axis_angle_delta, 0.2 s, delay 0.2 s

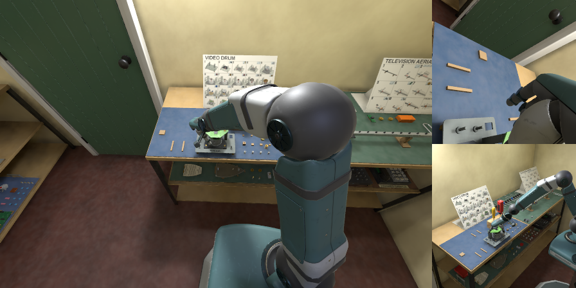R 493 340 133, 17 -11 -98, 60 80 2, 70, tips 15 -11 123, 15 105 124, 7 43 74. Base. Head 10 53. Camera 13 186 729, 59 11 -80, 18 -98 0

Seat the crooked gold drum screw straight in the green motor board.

position: 0.6 -0.7 0.0; rotation: -0.73 -0.54 0.41 1.2; gripper: 5.4; thumb: 0.0 1.4 0.0; index: 0.0 -1.0 0.2; middle: 0.0 0.0 -0.1
base: 0.0 0.0 0.0
head: -0.2 0.0
